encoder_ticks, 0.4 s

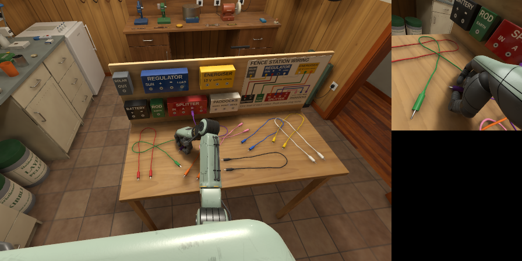R joints -83 27 85 29 -87 -26, 32 619 5, -18 -11 -98, -47 88 -1, 12, tips 22 34 129, 24 78 131, 8 53 90, -13 49 80. Torso joints 624. Base. Head 83 48. Camera 39 79 742, 8 66 -74, 99 -12 0
1106,2356,3015,2378,1062,1748,12,22,34,129,24,78,131,8,53,90,-13,49,80,624,0,0,2048,2994,2595

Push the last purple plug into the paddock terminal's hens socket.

1125,2407,2924,2445,1028,1650,12,22,34,129,23,78,131,7,52,90,-13,49,80,624,0,0,2048,2994,2595
